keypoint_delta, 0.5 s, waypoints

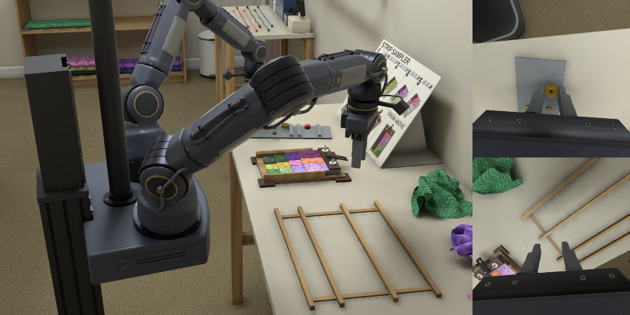R 279 613 1264, 0 100 0, -41 0 -91, 37. L 51 732 1837, 0 100 0, 6 0 100, 24. Base. Camera 1629, -1 43 90, 100 1 0

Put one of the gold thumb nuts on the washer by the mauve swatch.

R500500500 L540454436479500492521500510 B501499500
